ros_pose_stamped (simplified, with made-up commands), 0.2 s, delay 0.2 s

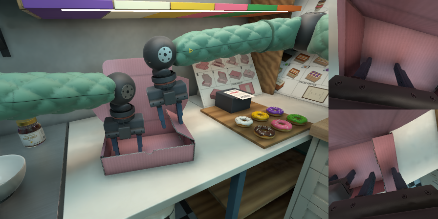R 645 -95 99, -5 -12 -99, -36 -92 13, 44. L 692 40 15, 0 0 -100, -35 -94 0, 59. Base. Camera 246 170 354, 78 -47 -40, -53 -85 -4
right_pose: {position: {x: 0.6455, y: -0.0954, z: 0.0990}, orientation: {x: 0.980, y: -0.186, z: -0.013, w: 0.064}}
right_gripper: {position: 0.0435}
left_pose: {position: {x: 0.6920, y: 0.0405, z: 0.0148}, orientation: {x: 0.984, y: -0.178, z: 0.003, w: 0.001}}
left_gripper: {position: 0.0595}
base: {forward: 0.0000, left: 0.0000, turn_left: 0.000}

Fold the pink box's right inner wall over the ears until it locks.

right_pose: {position: {x: 0.6486, y: -0.0885, z: 0.0849}, orientation: {x: 0.983, y: -0.186, z: -0.002, w: 0.001}}
right_gripper: {position: 0.0434}
left_pose: {position: {x: 0.6912, y: 0.0414, z: 0.0014}, orientation: {x: 0.984, y: -0.178, z: 0.000, w: 0.000}}
